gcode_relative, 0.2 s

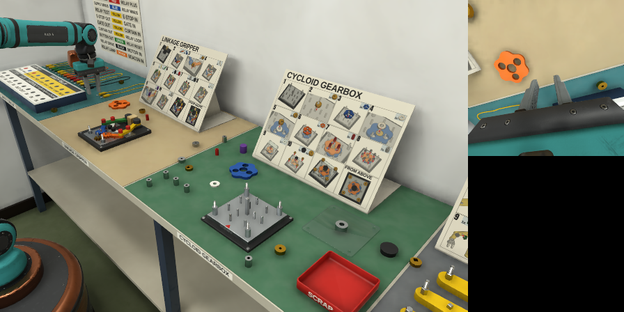R 664 42 934, 0 0 -100, -91 41 0, 31. Base. Camera -440 -1152 1498, 77 39 -50, 45 -90 0

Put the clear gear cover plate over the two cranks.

G91 G1 X0.2 Y0.8 Z-0.2
M100 (base) 14.3 48.9 0.0
